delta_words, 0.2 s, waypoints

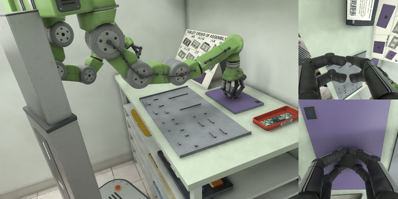R 351 517 976, 3 100 1, -96 3 -28, 0, tips 20 -9 144, 18 5 145, -18 5 145, -18 -7 145. L -114 361 1244, 49 87 -1, 86 -48 19, 0, tips 0 0 147, 18 -11 108, -18 -11 108, -18 11 109. Base. Camera 540, -6 45 89, 99 12 0

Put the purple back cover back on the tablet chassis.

R right 3 away 5 tipaway 0t498518490i500469480m500470480r500534478 L right 0t500500500i500500500m500500500r500500500 B500500500
